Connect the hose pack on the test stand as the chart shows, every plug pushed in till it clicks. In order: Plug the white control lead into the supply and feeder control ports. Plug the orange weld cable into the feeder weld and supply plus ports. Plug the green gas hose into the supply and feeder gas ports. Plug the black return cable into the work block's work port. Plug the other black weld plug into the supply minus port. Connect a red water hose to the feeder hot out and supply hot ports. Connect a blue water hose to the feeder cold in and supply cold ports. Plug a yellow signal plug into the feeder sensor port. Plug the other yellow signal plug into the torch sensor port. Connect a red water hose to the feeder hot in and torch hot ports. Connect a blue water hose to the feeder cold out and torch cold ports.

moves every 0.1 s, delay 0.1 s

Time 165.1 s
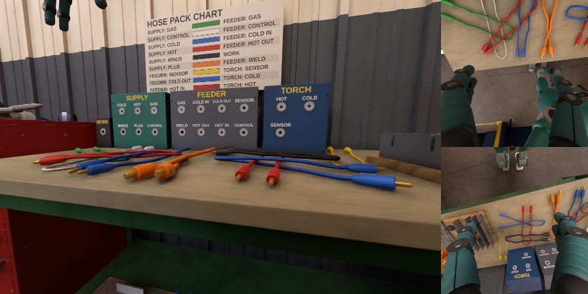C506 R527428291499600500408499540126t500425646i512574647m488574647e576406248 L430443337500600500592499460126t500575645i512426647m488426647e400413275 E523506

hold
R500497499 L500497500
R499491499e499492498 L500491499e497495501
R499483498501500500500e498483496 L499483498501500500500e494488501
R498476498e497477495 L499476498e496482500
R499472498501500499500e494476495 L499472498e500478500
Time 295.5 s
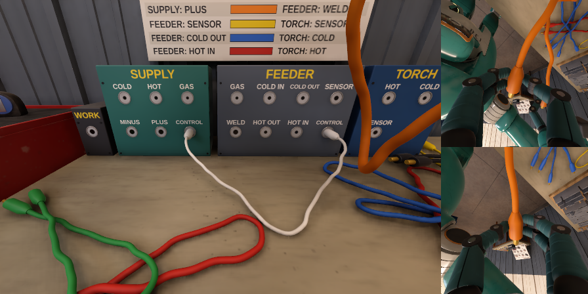C522 R573466256537585462571500570017t500485645i512520646m488519646e613414236 L531466266534584459577500563018t500520644i512487645m488482645e441443285 E500523

hold
hold
hold
hold
hold
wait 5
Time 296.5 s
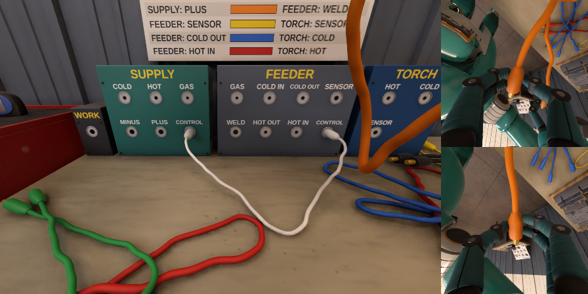C522 R573466256537585462571500570017t500485645i512520646m488519646e613414236 L531466266534584459577500563018t500520644i512487645m488482645e441443285 E500523

hold
hold
hold
hold
hold
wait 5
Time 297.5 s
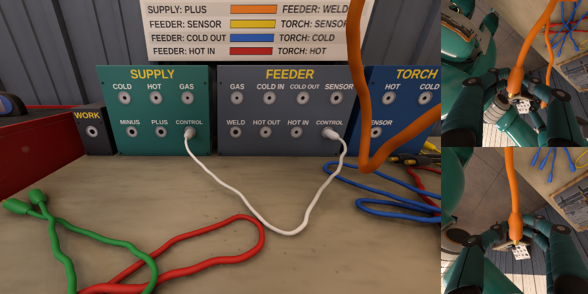C522 R573466256537585462571500570017t500485645i512520646m488519646e613414236 L531466266534584459577500563018t500520644i512487645m488482645e441443285 E500523

R494502507501495501500 L493502507501494501500
R487505516502489501500 L484505515502488502500
R478507525502482502500 L474507524502481503500
R473508531502477504500 L469509530503474504500
R473509532502473505500 L467510530503470505500e457493490
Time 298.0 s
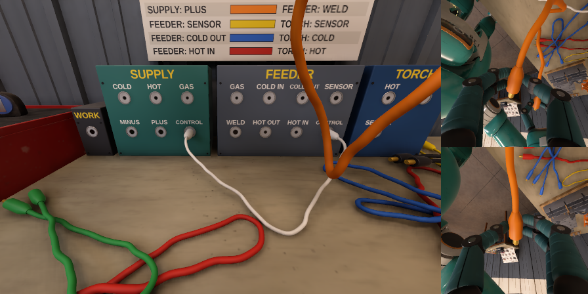C522 R567469264542587472556500583017t500485645i512520646m488519646e607412241 L523469274539587469562500578018t500520644i512486645m488482645e433444285 E500523

R475509531502471505500e479497518 L469509528503469505500e461490487
R477509528502471505500e483498514 L472507525502468505500e468489486
R478507527502471506500e489501512 L474507522502468506500e474488486
R479507526501471506500e493505511 L476508520501468506500e480487487
R481507524500471506500e496506510 L478507520500468506500e485486488
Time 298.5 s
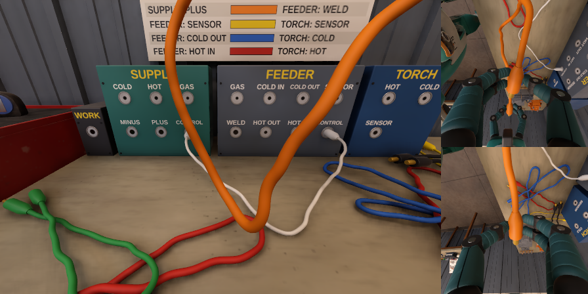C522 R554474281542591497507500600017t500485645i512520646m488519646e597411251 L507474289541591497508500600018t500520644i512486645m488482645e413439278 E500523

R482507523500471506500e498506508 L478506519499469506500
R483506523499471506500 L479505517499469506500
R483507522498471506500 L479507517498468505500
R483506522498471505500 L480506517498468505500
R483506523498470504500 L480506518498468504500e499490494
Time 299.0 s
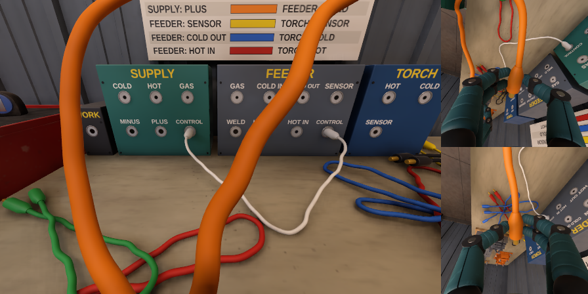C522 R544477294529595515454500589017t500485645i512520646m488519646e595415257 L496477300528595515450500587018t500520644i512486645m488483645e408433273 E500523

R483506523498470503500 L480506519498468503500
R483507523498471503500 L479506519498468502500
R483508523498471503500e497511511 L479507518498468502500
R483508523498471502500e495510511 L479508520498468501500
R482511524499471501500e492511513 L478512521498468501500
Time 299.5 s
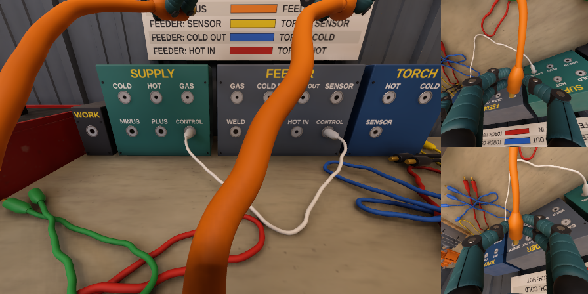C522 R534481307513597523414500551017t500485645i512520646m488519646e594420263 L484481310511597523410500543018t500520644i512486645m488483645e407430271 E500523

R480521526498472501500 L476521522498470500500
R479533528497475501500 L475533523498474500500
R480542527497481501500 L476542524497480501500e497517507
R482545524497486501500 L479545522496486500500e498519508
R484546521496491501500 L481547518495491500500e497522508
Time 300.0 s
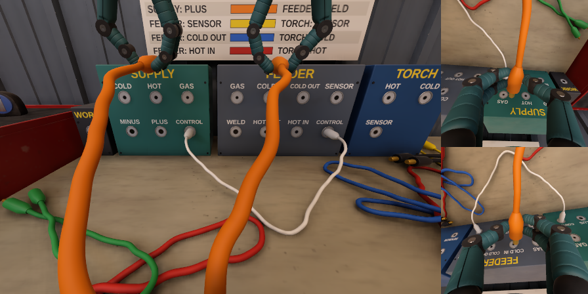C522 R523497321502598521401500510017t500485645i512520646m488519646e588431273 L471497322499598521400499496018t500520644i512486645m488483645e406435273 E500523

R485549519496494500500 L482550517495493500500e497525509
R485548519497495500500 L482549517496495499500e497526508
R486548518496495500500 L483549517496496499500e499527508
R487542521497496500500 L487543519496496500500e505525509
R489537523498497500500t500529483i500478490m500472487 L491538521497497500500e510524510
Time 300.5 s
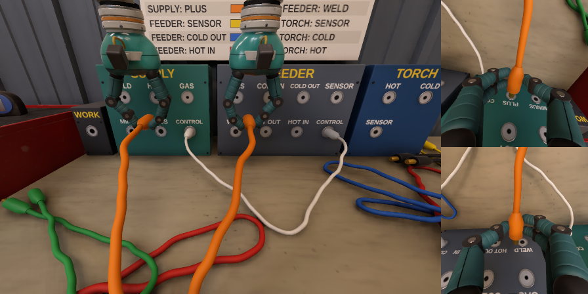C522 R515522332500599514400500499017t500485645i512520646m488519646e577447283 L462524332498599512401500484018t500520644i512486645m488483645e406448278 E500523

R492527522499498501500 L497527521e512519509
R495515519 L500515519500500500500e512512508
R498506510 L501506511500500500500
R500502503 L501502503
hold
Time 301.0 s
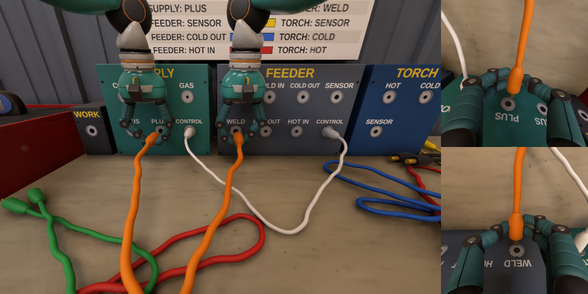C522 R512533341499599512400500497017t500485645i512520646m488519646e568457287 L460534340498600509402499482018t500520644i512486645m488483645e411457283 E500523

hold
hold
hold
R499500507497498499500 L499500506499503499500
R498500512494497499500 L499500511499505499500
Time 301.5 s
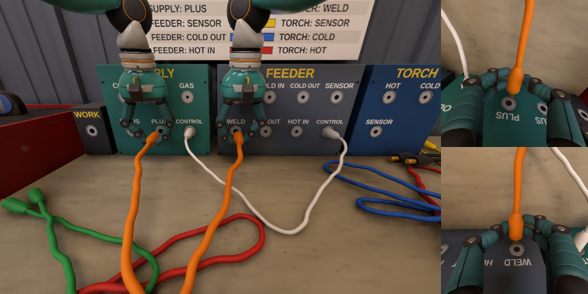C522 R512533341499599512400500497017t500485645i512520645m488519646e568457287 L461534341498600510402500483018t500520644i512486645m488483645e411457283 E500523

R498501512 L499500511
R500500509498499500500 L499499509
R501499506 L500499507500501500500
R500499505 L501500505
R500500506 L500500505
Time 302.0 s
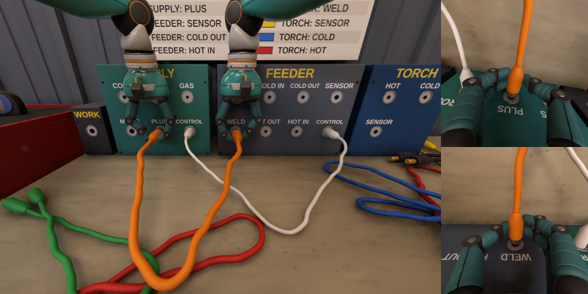C522 R512533346500600506400500494017t500485645i512520646m488519646e561461288 L460534346499600509401500487018t500520644i512486645m488483645e414459284 E500523

R500500505 L499500505
R500500503 Li500528484m500518494
L500500501
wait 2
R500500504 L500500504
R500500508501500500500 L500500508
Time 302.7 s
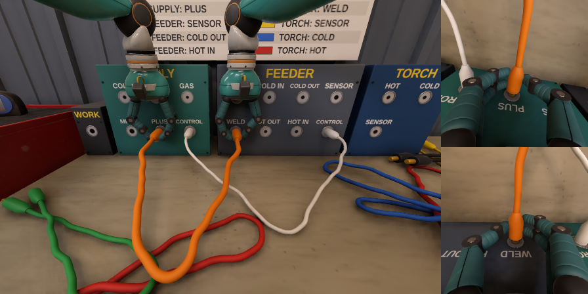C522 R512533348500600506400500494017t500485645i512520646m488519646e560462288 L460534347499600509401500487018t500520644i512486645m488483646e415459285 E500523

R500500510 L500500510
R500500512 L500500512
R500500512501499500500 L500501512
R500500513 L500500513
R500500513
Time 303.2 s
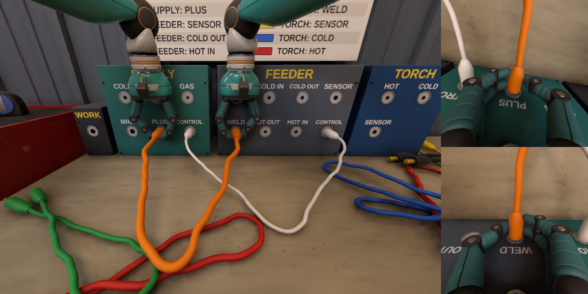C522 R512533351500600507400500494017t500485645i512520646m488519646e556464289 L460534351499600508401500487018t500520644i512486645m488483645e419461287 E500523

Rt500531481m500475489 Lt500469483i500523489m500521490
hold
hold
R500500504 L500500504
R500500500t500524488i500483494m500480493 L500501500t500476489i500518493m500516494
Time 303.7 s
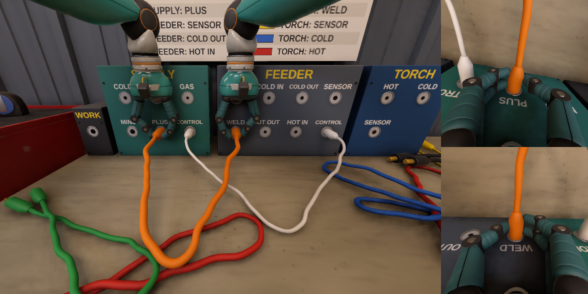C522 R512533352500600507400501494017t500485644i512520645m488519646e555464289 L460534352499600508401500487018t500520644i512486645m488483645e420462287 E500523

R499501500t500509497i500494498m500493498 L500501500t500492497i500506498m500506498
R499500501t500499500i500501500m500501500 L500500501t500501500i500499500m500499500
R499500501500500500500t500498500i500502500m500502500 Lt500502500i500498500m500498500
R500498501t500497500i500503500m500503500 L500498501t500503500i500497500m500497500
R500490498t500497500i500504500m500504500e503490499 L500489498t500504500i500496500m500496500
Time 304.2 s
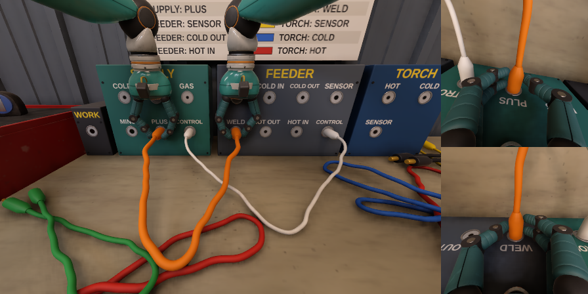C522 R512533351500600508400500494022t500483645i512522646m488521646e557463289 L460534351499600509401500487022t500522645i512484646m488481645e418461286 E500523

R498481493t500490500i500507500m500506500e506483498 L498479493t500507500i500490500m500493500
R491474485501497500500t500491500i500504500m500504500e507479497 L490472484501501500500t500504501m500494501e480478489
R481474477501493500500t500497500i500497500m500499500 L478471476501502500500t500500501i500495501m500498501e467475482
R468476470501488500500 L464473468501504500500m500500501
R457482464501484500500 L455478462501505500500
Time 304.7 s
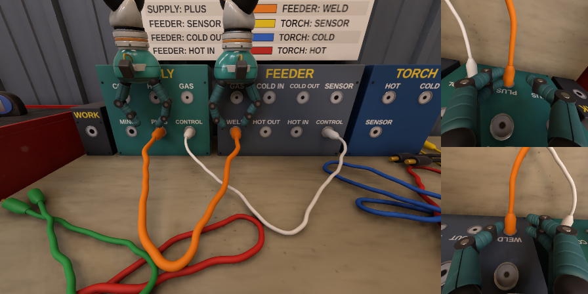C522 R508523345499600510401500489036t500473645i512527646m488526646e560455287 L456523345499599510401500489036t500528645i512475646m488474646e409453281 E500523

R451484462501483500500i500498500 L450478459502505500500
R450483462501482501500i500499501e479486496 L450477459502506500500
R451484461501482501500i500500501e476486495 L450478459501506500500
R451483461501482501500e474488494 L450478459501506500500
R451484461501482501500e471491494 L449478459501506500500
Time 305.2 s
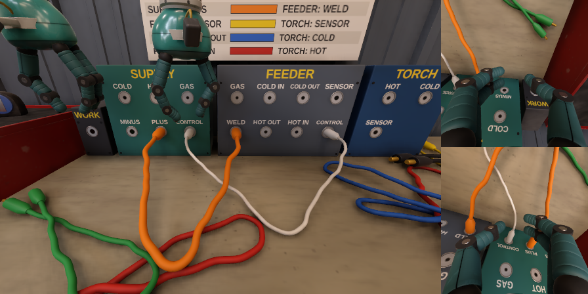C522 R482513326495599511409500459030t500476645i512523647m488523646e551447285 L430511323501599514400501499034t500526646i512475647m488475647e382445258 E500523

R451483461501482501500e469491492 L449479459501505500500
R452484462501482501500e467492490 L449482458501505501500
R453484463501483501500e467492487 L449483458501506501500
R458486467501485501500 L449485458501506500500
R465488472501487502500 L450487458501505500500
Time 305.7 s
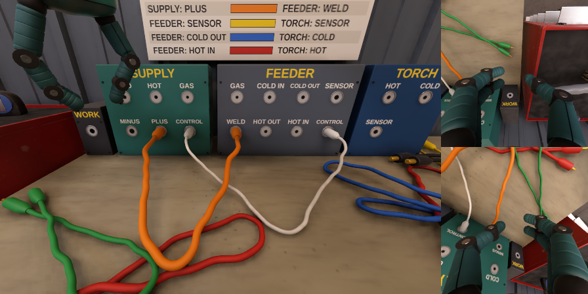C522 R456504305490599511428501431030t500476645i512523647m488523646e533442280 L403500301502598518400500509033t500526646i512475647m488475647e366443225 E500523

R474492480500490501500 L455490462501504500500
R482494487500493501500 L462491468500504500500
R491497493 L471493477500503500500
L480495485e500507481
L490498492e500505491
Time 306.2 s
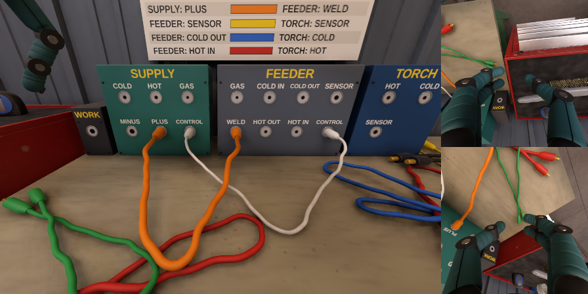C522 R443500295487599510440500420030t500476645i512523647m488523646e524442276 L380494283504598520402501517033t500526646i512475647m488475647e364446198 E500523

hold
hold
R500499500
L500500500500501500500
L500500500 B502504500
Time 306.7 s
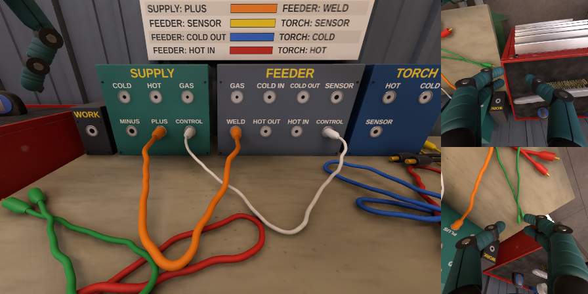C522 R443500295487599510440500420030t500476645i512523647m488523646e524441276 L378494281504598520402501517033t500526646i512475647m488475647e364447196 E500523

L500500500500500500500 B506512500
B510520500
B513526500
B515530500
B516531500
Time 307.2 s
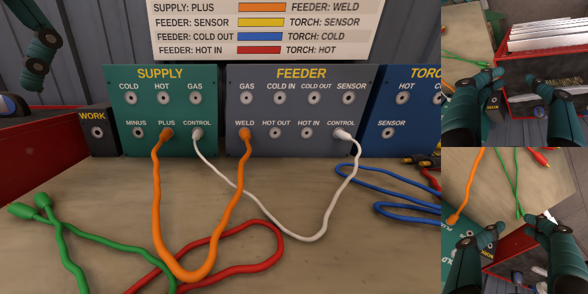C522 R443500295486599510440500420030t500476645i512523647m488523646e524441276 L378494281504598520402500518033t500526646i512475647m488475647e364447196 E500523

B516529500
B514526500
B510520500
B506513500
hold
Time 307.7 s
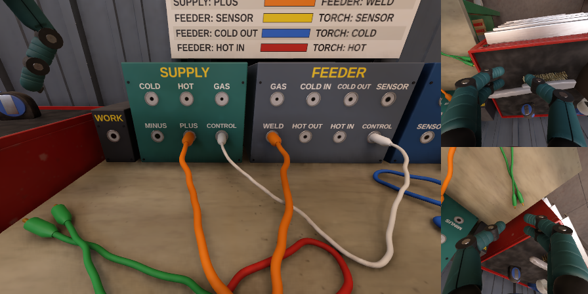C523 R443500295487599510440500420030t500476645i512523647m488523646e524441276 L378494281504598520402501518033t500526646i512475647m488475647e364447196 E500523

hold
hold
hold
hold
hold
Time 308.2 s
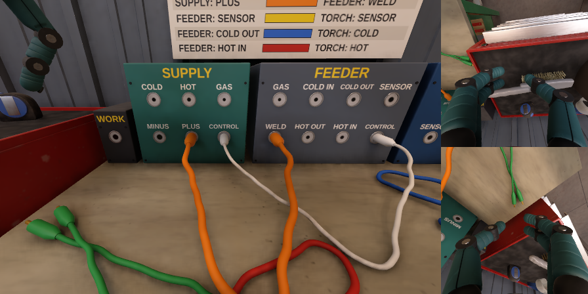C522 R443500295486599510440500420030t500476645i512523647m488523646e524441276 L378493281504598520402501518033t500526646i512475647m488475647e364447196 E500523

hold
hold
R500508500
R500518501
R500529501
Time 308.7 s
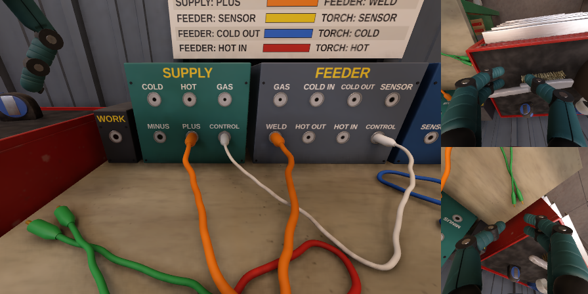C522 R443501295486599510440500420030t500476645i512523647m488523646e524442276 L378493281504598520402501518033t500526646i512475647m488475647e364447196 E500523

R500537501
R500545501e499521505
R500550501e498523504
R500547501
R500539501
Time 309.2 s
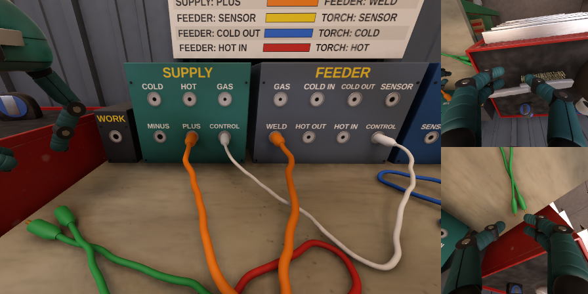C522 R443522296487599510440500420030t500476645i512523647m488523646e523453279 L378493281504598520402501518033t500526646i512475647m488475647e364447196 E500523

R500529501
R500520501
R500511501501500501500
hold
hold
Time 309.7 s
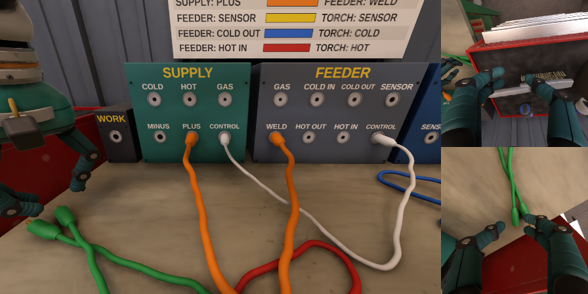C522 R443537296486599510440500420030t500476645i512523647m488523646e522461280 L378493281504598520402501518033t500526646i512475647m488475647e364447196 E500523

hold
R499507503496499500500t500504500i500495500m500496500
R497515507493498500500
R497520507493498500500t500504500i500496500m500496500
R497520506496498500500t500506498i500495498m500495499
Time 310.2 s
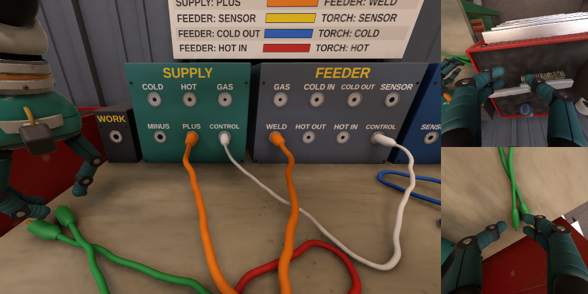C522 R442540298486599505441496420025t500478645i512520647m488521646e522465280 L378494281504598520402501518033t500526646i512475647m488475647e364447196 E500523

R497519503t500501501i500499500m500499501
R498516501t500505499i500495499m500496499
R499510501t500498501i500502501m500501501
Re497499498
Ri500503501
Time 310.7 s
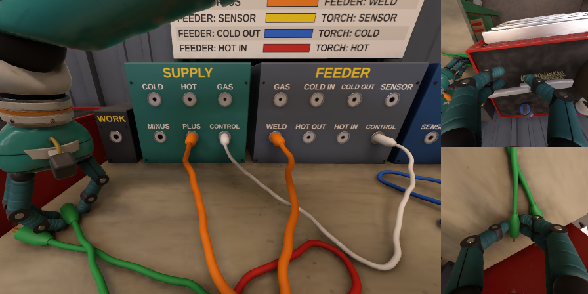C522 R441548299486599501442493419016t500483644i512516646m488517646e519473278 L378493281504598520402501518033t500526646i512475647m488475647e364447196 E500523

Rt500501501i500497500m500496500
Rt500502501i500495500m500495500
Rt500503501m500494500
Rt500498501i500499500m500495500
Rt500510496i500491496m500491496
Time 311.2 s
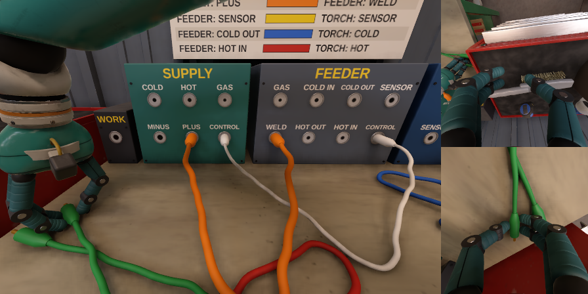C522 R441548299486599502442493419014t500484645i512516647m488515647e518472278 L378494281504598520402501518033t500526646i512475647m488475647e364447196 E500523

Rt500523488i500481491m500482491
Rt500532481i500474487m500475487
Ri500476489m500477488
Ri500476488m500477488
R500501499m500476488
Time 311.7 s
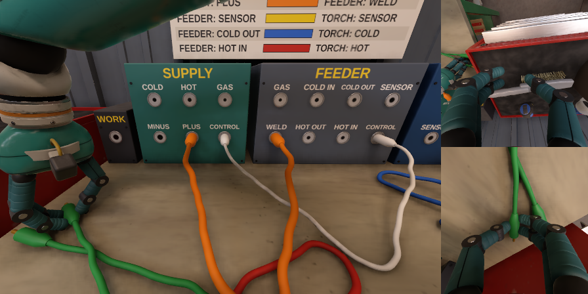C522 R441549299486599502442493419010t500486644i512514646m488512646e518472278 L378494281504598520402501518033t500526646i512475647m488475647e364447196 E500523

hold
R500500499 Lt500499500i500501500
R502492498 Lt500496499i500503499m500503499
R504483498501500501500t500527485i500477489m500478489 L501500500500499500500t500498500i500502500m500502500
R507473500502502503500t500522489i500482492m500482492 L510501501500493500500t500496499i500503499m500503499
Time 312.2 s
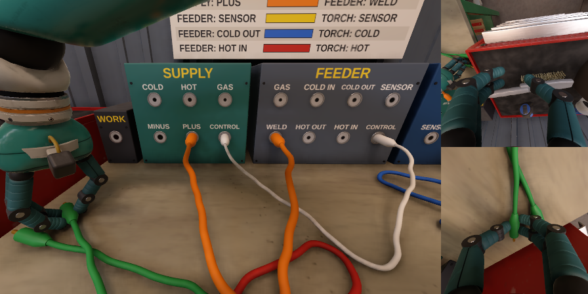C522 R442546299486599502442493419010t500486644i512514646m488513646e519471278 L378494281504598520402501518030t500524645i512477646m488476646e364447196 E500523

R511468501503504503500t500521490i500483493m500484493 L521503503500485500500t500501500i500500501m500500501
R519469507503508503500 L534504506500476500500i500499500
R525472514504511502500e529473510 L544506507499468500500i500499500
R528476516504513502500e528475508 L550506508499464500500
R527480515503513501500e527479505 L552506508500463499500
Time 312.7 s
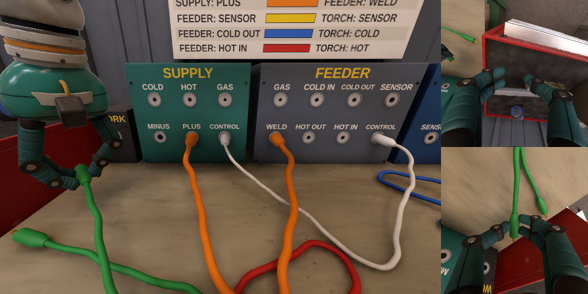C522 R451530303481598511432495427011t500486644i512514646m488513646e532458283 L394496283496598518403500478030t500524645i512477646m488477647e363445203 E500523

R528481515503513501500e526480503 L552506508500462499500
R530483513504514501500 L552507508500461499500
R531483513504514501500 L554510509500461499500
R533484512504514500500 L556519509500461498500e526496567
R532484510503513500500 L553532508500464498500e530501563
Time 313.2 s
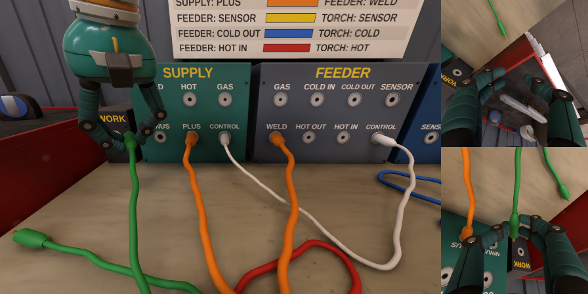C522 R467521310483596522416498446010t500486644i512514646m488513646e546448285 L422500287485598511440500420030t500524645i512477646m488477647e369441233 E500523

R526487508503511500500 L539548506500475499500e525510550
R518492505502508499500 L524559504500487499500e517520536
R508495502 L515558502500495499500e512525527
R502497501 L511550502501498499500e509522520
L507538501
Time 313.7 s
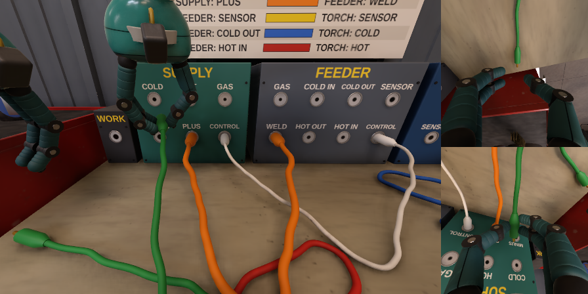C522 R477515313487595529409500459010t500486644i512514646m488513646e555441284 L439527289483598505469499405030t500524645i512477646m488477647e381448259 E500523

R500501500500500500500 L505525501500499499500
L503512500
L500504500
hold
hold
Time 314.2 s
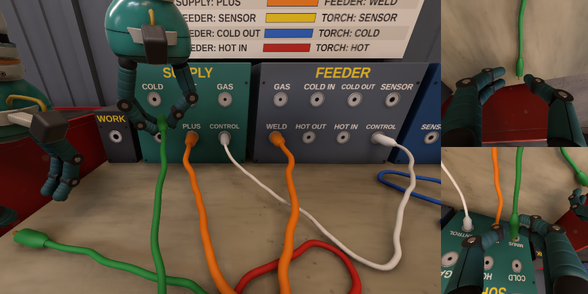C522 R477516313487595529409500459010t500486644i512514646m488513646e555441284 L441536289483599505470500405030t500524645i512477646m488477647e383454264 E500523

L498508496502499498500
L495517493504497495500
L494523493504497495500
L494524495503498496500
L496523498502499498500
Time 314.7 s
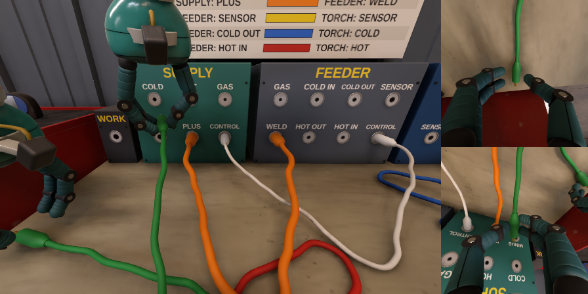C522 R477516313487595529409500459010t500486644i512514646m488513646e555441284 L439544287489599509473506404030t500524645i512477646m488477647e380457260 E500523

L498518500
L499510500
Lt500497501i500504501m500505500
L500505501i500504500m500506499
Li500505500m500506499
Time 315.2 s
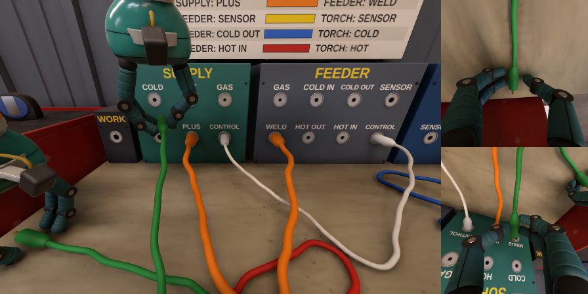C522 R477516313487595529409500459010t500486644i512514646m488513646e555442284 L438549287490599509474506404027t500522644i512478647m488478647e379461260 E500523

L500505502t500497501i500506500m500506500
Li500505500m500505500
Lt500496501i500505500m500505500
Li500506500m500505500
Lt500496500i500506500m500505500
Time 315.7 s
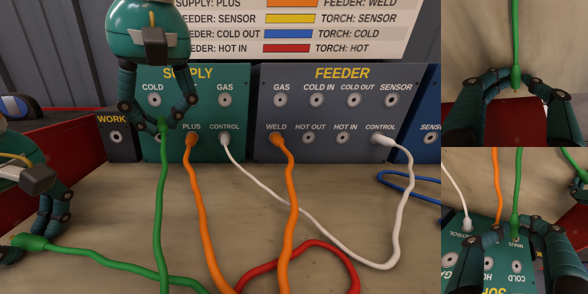C522 R477516313487595529409500459010t500486644i512514646m488513646e555442285 L438549286490599509474506404018t500521645i512485647m488486647e379461260 E500523

Lt500495500i500506500m500505500
Lt500499500i500501500m500505500
Lt500494498i500506498m500505498
Lt500481492i500515493m500514493
Lt500469484i500524487m500522487
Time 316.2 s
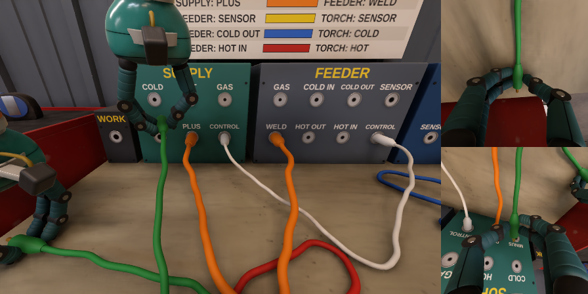C522 R477516313487595529409500459010t500486644i512514646m488513646e555442284 L438549286490599509474506404014t500521645i512490647m488491647e379461260 E500523

Lt500466482i500525486m500524486
Lm500523487
hold
Lt500468484
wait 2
Lt500483493i500513494m500512494
Lt500501500i500501500m500501500
Lt500502500i500499500m500499500
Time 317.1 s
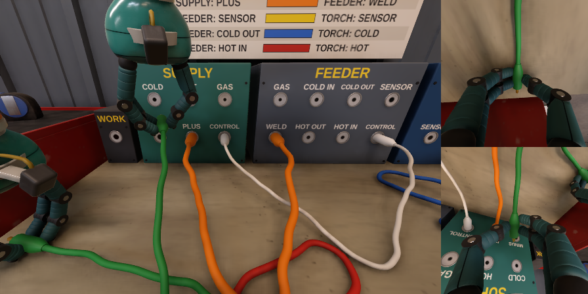C522 R477516313487595529409500459010t500486644i512514646m488513646e555442284 L438549287490599510474507404011t500519644i512491646m488492646e379461260 E500523

Lt500503500i500497500m500498500
R500500500 Lt500503500i500496500m500497500
hold
Lt500503501m500498500
Li500497501
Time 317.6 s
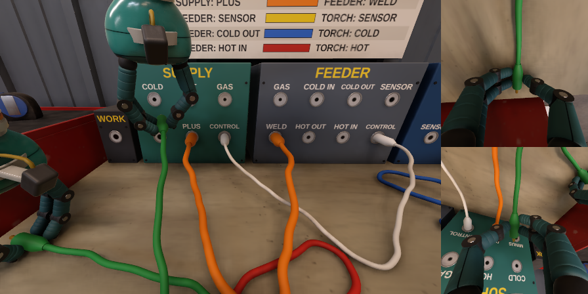C522 R477516313487595529409500459010t500486644i512514646m488513646e555441284 L438549287490599510474507404016t500521643i512489645m488489646e379461260 E500523

L501504499t500504502i500497501
L503506499i500497501
L504506499t500501503m500504501
hold
Lt500500502
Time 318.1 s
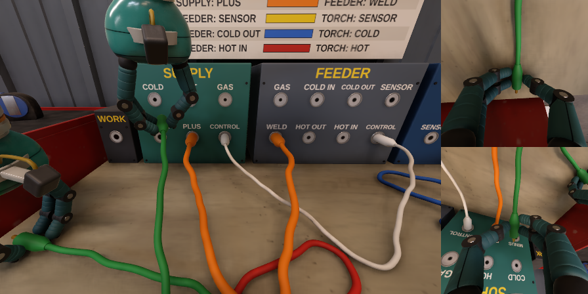C522 R477516313487595529409500459010t500486644i512514646m488513646e555441284 L438549287489599510474507404016t500521643i512487645m488488646e379461261 E500523

Lt500499500i500503499m500504497
L502507500t500486495i500513495m500514493
Lt500475488i500522490m500522487
Lt500472486i500523489m500524487
hold
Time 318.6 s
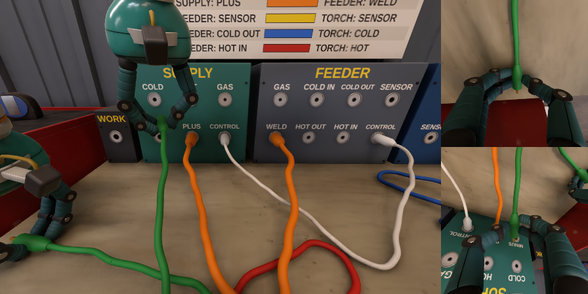C522 R477516313487595529409500459010t500486644i512514646m488513646e555442284 L439549287490599510474507404012t500519643i512489645m488491646e379461261 E500523

hold
L503496499501500501500
L505484498501499502500e505489504
R500496501 L506469499501499503500t500476489i500520491m500522489
R500491500 L506460498500500504500t500481493i500516493m500518492
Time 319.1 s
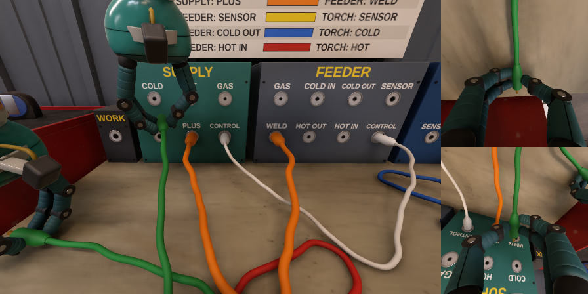C522 R477515313487595529409500459010t500486644i512514646m488513646e556441284 L440545286488599511475507404011t500518642i512489645m488491646e380459261 E500523

R500482499499500500500 L504453499500500504500t500483493i500515493m500517492
R500475500 L502449499499500503500t500481492i500516492m500518491
R500470501498500499500e500484493 L501446499498500503500t500477490i500519491m500520490
R500468500 L501446500498500503500t500474487i500521489m500523488
R500466500 L501446500499499503500t500473486i500522489m500524487
